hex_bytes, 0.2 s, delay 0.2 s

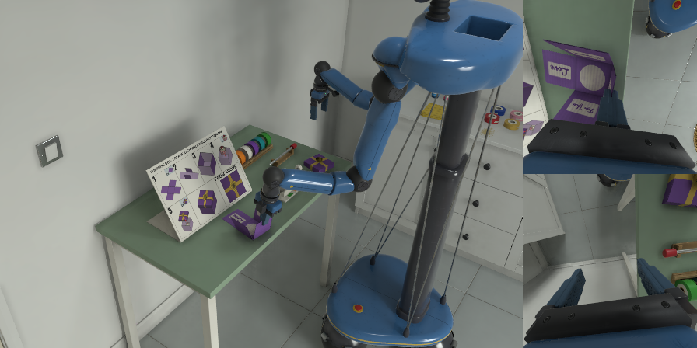R 286 1213 2257, 0 100 0, -56 0 -83, 94. L 23 1277 1526, -13 98 13, 70 18 -69, 0. Base. Camera 1356, 1 57 82, 100 -1 0

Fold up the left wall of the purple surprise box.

8008008008008008000007FD7CE80476C7F7830FF9800800800
